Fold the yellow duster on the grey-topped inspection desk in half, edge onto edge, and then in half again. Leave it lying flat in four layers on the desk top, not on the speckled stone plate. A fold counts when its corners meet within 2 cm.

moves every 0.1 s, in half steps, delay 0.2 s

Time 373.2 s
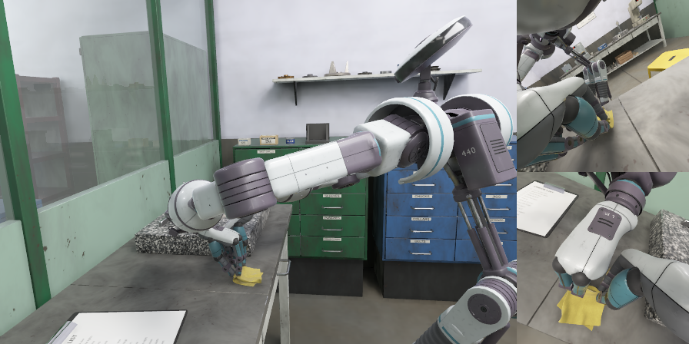C511 R477636530525593473406530517000t522548653i526569655m509556578e581581611 L475634515526596491406528518000t522453653i525433654m509444579e489552441

R496500501500500503500 L494504499499500498500
R492500499501500504500 L492506499
R489500498501500504500 L487510499499502496500
R488500497501500504500 L484510499499502496500
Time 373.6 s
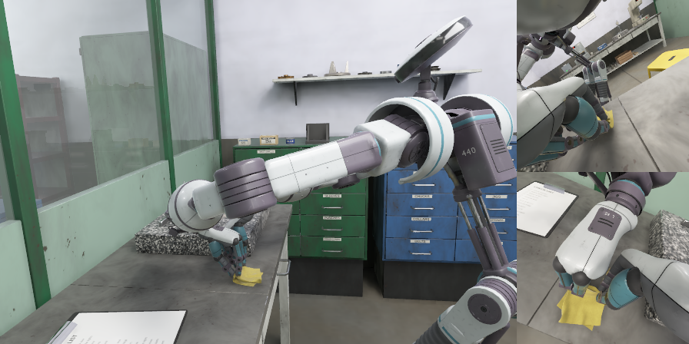C511 R477635530524593473406529517000t522548653i526569655m509556578e581581611 L474635515526596491406528518000t522453653i525433654m509444579e489552441

R486500498502500506500 L484512499
R485500496502500506500 L483508497
R485498496501500504500 L486508498
R485500496501500504500e494492495 L486508498
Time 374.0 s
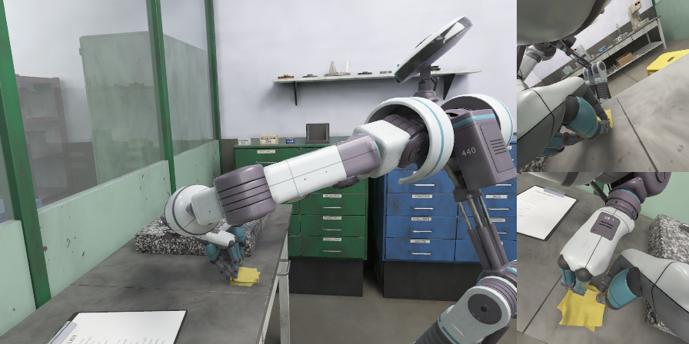C511 R475636530521594473405526517000t522548653i526569655m509556578e581581610 L471636514529595490406530518000t522453653i525433654m509444579e488556443

R484500499502500506500 L484506499
R487500499 L486504501
R493500500500500503500 L491502501
hold
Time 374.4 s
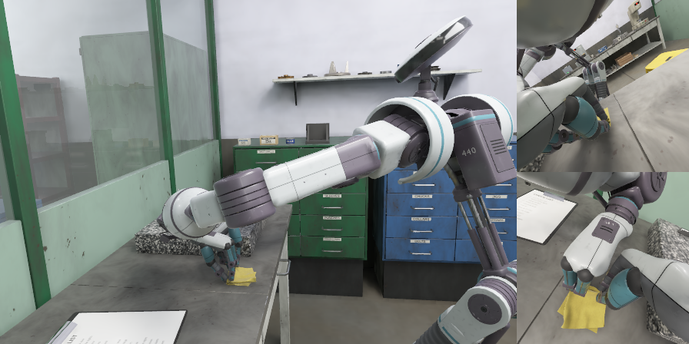C511 R471636529517595474404522517000t522548653i526569655m509556578e579580609 L468638514529595490406530518000t522453653i525433654m509444579e488559445

hold
L500500500
hold
hold
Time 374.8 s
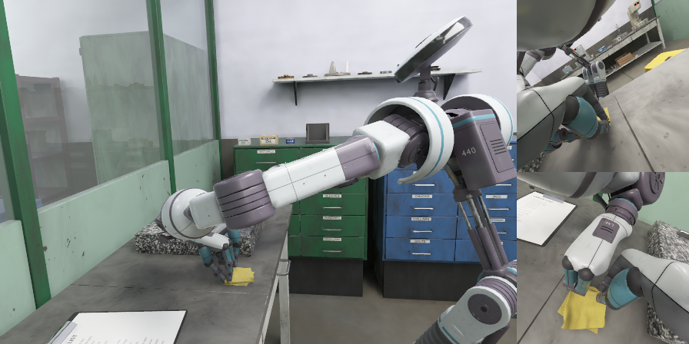C511 R470635529516595474404521517000t522548653i526569655m509556578e579580609 L467638514529595490406530518000t522453653i525433654m509444579e488559445

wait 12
R501492502 L503488500500500503500
R504484502 L507474500502500506500
R511474502501500502500 L513460501503500510500
R518468502501500504500 L519454499502500513500
R526460501500500507500 L526448501503500515500
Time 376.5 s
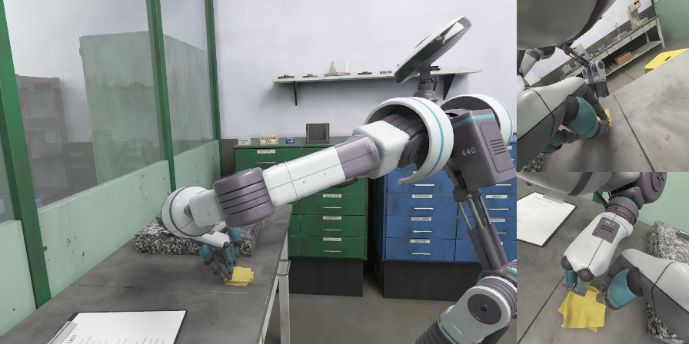C511 R471634529516595474404521517000t522548653i526569655m509556578e580580609 L468636514527596491406528518000t522453653i525433654m509444579e488557444

R530456501501500509500 L532446499503500515500
R536454499501500509500e513484535 L539446496505500514500
R543452494501500509500 L545448495504498512500
R548456495503500510500 L549452492504498512500
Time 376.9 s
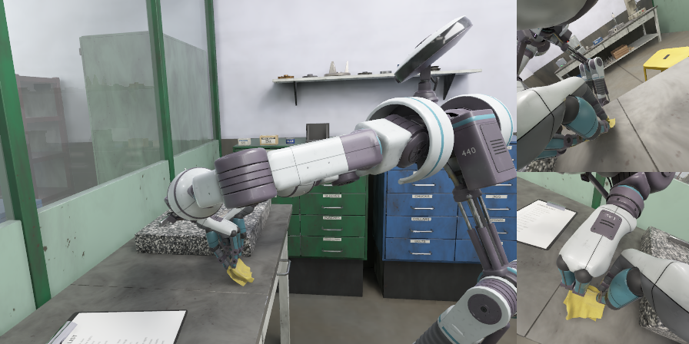C511 R475627530512596475403516518000t522548653i526569655m509556578e582578615 L472626514516598492403518519000t522453653i525433654m509444579e490544438

R553464491504500512500 L551460493504500512500e523426471
R553476491504500512500 L555470490504500512500
R552484490503500510500 L555482490504500512500
R547496491503498510500 L549492489504500512500
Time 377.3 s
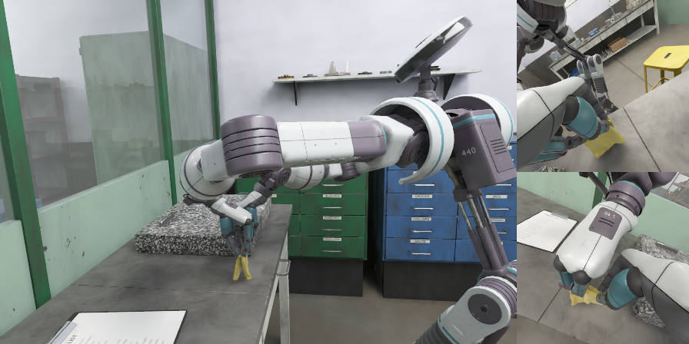C511 R486617528502597477402507518000t522548653i526569655m509556578e587576624 L483616513505600495402506519000t522453653i525433654m509444579e495524430

R543502491503498510500 L542498490504500512500
R533508494503500510500 L531502492504500512500
R523506494501500509500 L524504495503500510500
R510506497
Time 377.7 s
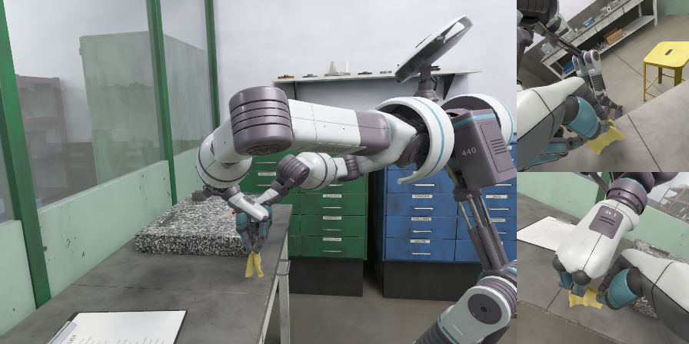C511 R494616527495598479402499518000t522548653i526569655m509556578e590578627 L491614511497600497402497519000t522453653i525433654m509444579e499515427

hold
hold
hold
hold
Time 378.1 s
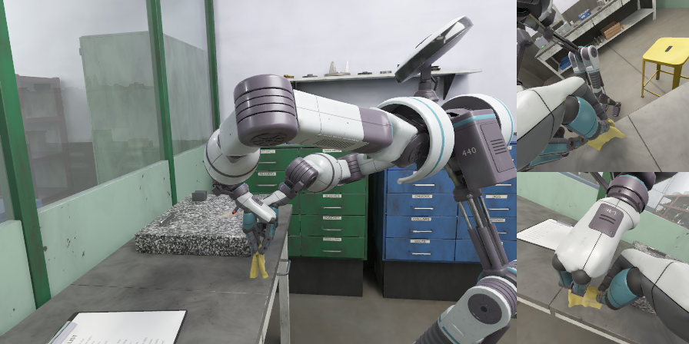C511 R497617526491597479402495518000t522548653i526569655m509556578e592580628 L494615511492600498402492519000t522453653i525433654m509444579e501511426

L502500499
hold
R500500500
hold
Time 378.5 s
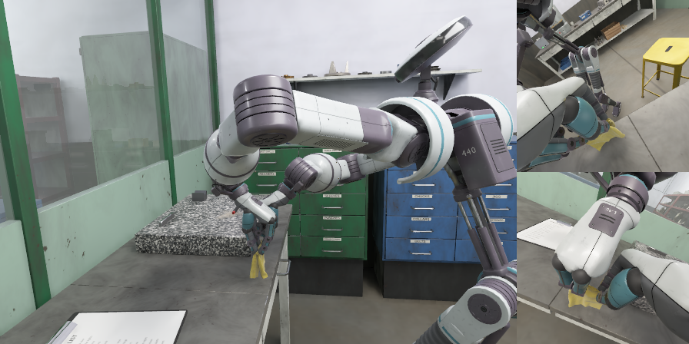C511 R497617526492597479402495518000t522548653i526569655m509556578e592580628 L494615510492600498402493519000t522453653i525433654m509444579e501511426

hold
hold
hold
hold
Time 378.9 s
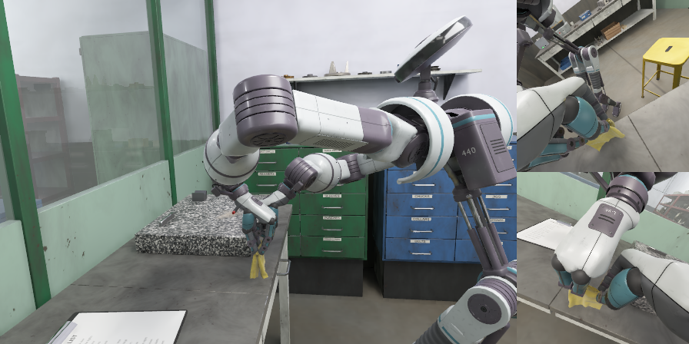C511 R497617526492597479402496518000t522548653i526569655m509556578e592580628 L494615510492600498402493519000t522453653i525433654m509444579e501511426

hold
hold
hold
hold
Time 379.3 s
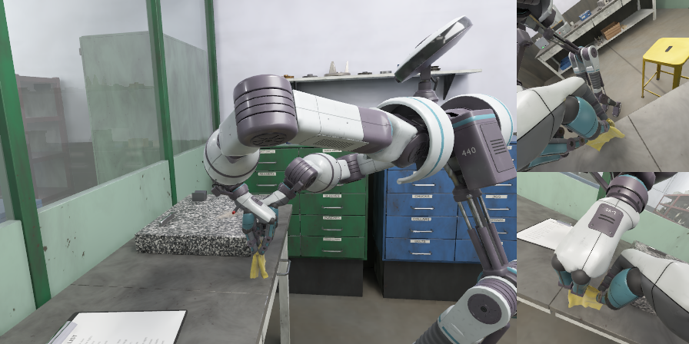C511 R497617526492597479402496518000t522548653i526569655m509556578e592580628 L494615510492600498402493519000t522453653i525433654m509444579e501511426

R510504497 L510504497
R521508495e506502508 L521508495
R528514495 L528514495
R531516495 L530516493
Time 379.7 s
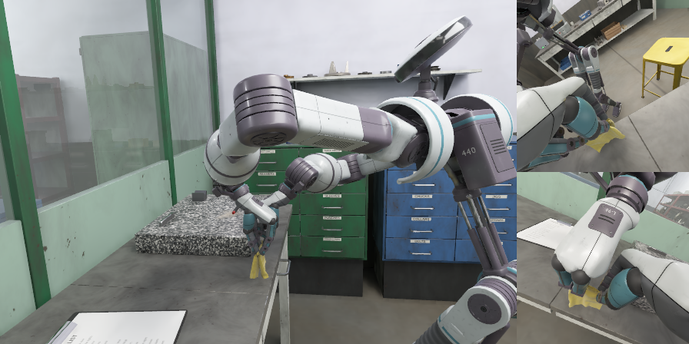C511 R498617526492597479402496518000t522548653i526569655m509556578e592580628 L495616510492600498402493519000t522453653i525433654m509444579e501511426

R526520496 L527520493
R522520496 L522518496
R515518497e512522499 L516518498
R513514498e514530495 L513516498
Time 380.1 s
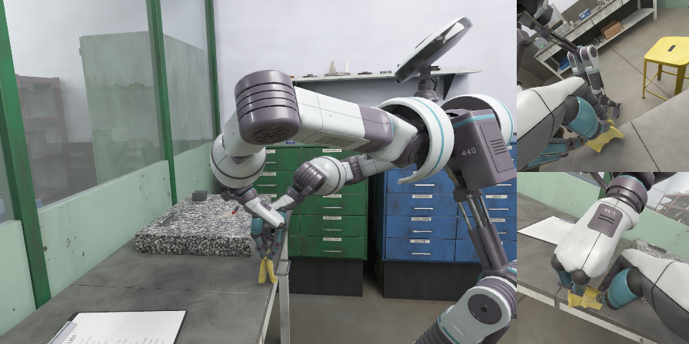C511 R504621525492597479402495518000t522548653i526569655m509556578e594583630 L501619509492600498402492519000t522453653i525433654m509444579e501510426

R512510496e514536492 L510514497
R510508497e513534491 L510508497
R506506498 L506504498
hold
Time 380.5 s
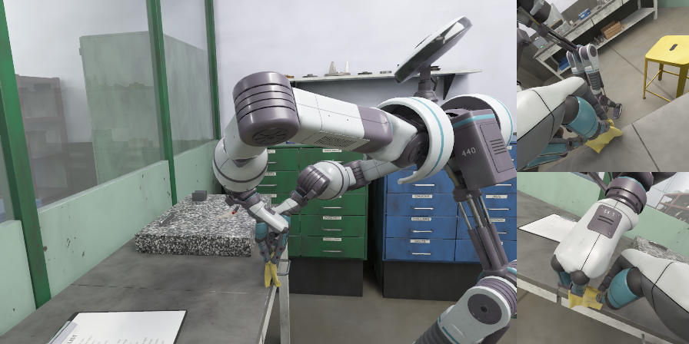C511 R507624524492597479402496518000t522548653i526569655m509556578e598590629 L504622508492600498402493519000t522453653i525433654m509444579e501511426

hold
hold
hold
hold
